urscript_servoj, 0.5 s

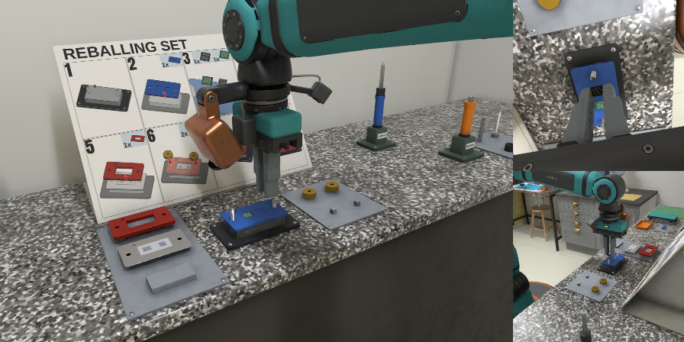R joints -22 -2 101 0 81 -87, 598 212 972, 0 -1 -100, -95 -31 0, 12. Camera 80 338 1228, 90 -19 -40, -22 -97 -3
servoj([-0.3788, -0.0329, 1.7544, -0.0068, 1.4168, -1.5106])
rq_move(227)

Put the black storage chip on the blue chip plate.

servoj([-0.4027, -0.0183, 1.7877, 0.0015, 1.3694, -1.4532])
rq_move(255)
